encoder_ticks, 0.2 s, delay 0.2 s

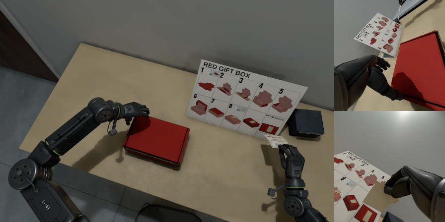R joints 62 93 -91 125 116 38 -31, 509 -334 188, 82 23 -52, 53 1 85, 0, tips 12 35 104, 17 43 105, 4 45 105, -10 44 101, -23 40 92. L joints 74 65 -72 103 101 -56 -24, 524 231 145, 4 -7 -100, -56 82 -8, 72, tips 12 3 105, 18 -81 106, 4 -82 105, -11 -82 102, -23 -82 89. Torso joints 648. Base. Camera 220 43 1027, 38 8 -92, 21 -98 0
2757,3102,1017,3466,3365,2478,1693,0,12,35,104,17,43,105,4,45,105,-10,44,101,-23,40,92,2886,2793,1230,3216,3192,1414,1775,72,12,3,105,18,-81,106,4,-82,105,-11,-82,102,-23,-82,89,648,0,0,2048

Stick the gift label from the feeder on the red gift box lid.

2754,2993,1000,3589,3558,2642,1418,0,12,45,101,17,36,102,3,42,104,-10,43,101,-23,40,92,2884,2793,1229,3216,3191,1417,1773,72,13,3,105,18,-81,106,4,-82,105,-11,-82,102,-23,-81,89,650,0,0,2048
